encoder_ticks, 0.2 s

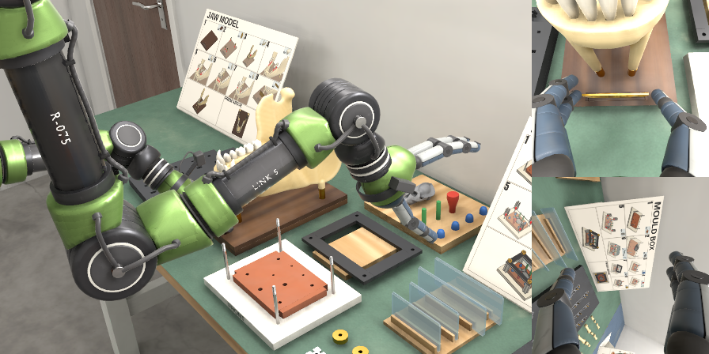R joints 12 -2 115 -3 -91 -5, 586 -334 261, 86 -18 -48, 49 -1 87, 126, tips 0 -75 146, 12 74 147, -12 74 147. L joints 0 -21 99 49 -57 48, 442 153 56, 63 1 -78, -9 -99 -9, 100, tips 0 53 147, 12 -65 147, -12 -63 147. Torso joints 827. Base. Camera -93 -938 809, 45 74 -49, 82 -57 -10
2186,2026,3353,2012,1008,1996,126,0,-75,146,12,74,147,-12,74,147,2050,1808,3172,2608,1405,2594,100,0,53,147,12,-65,147,-12,-63,147,827,0,0,2048

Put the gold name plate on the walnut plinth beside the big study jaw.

2186,2026,3353,2012,1008,1996,126,0,-75,146,12,74,147,-12,74,147,2051,1805,3185,2603,1398,2602,107,0,61,146,12,-62,147,-12,-62,147,827,0,0,2048
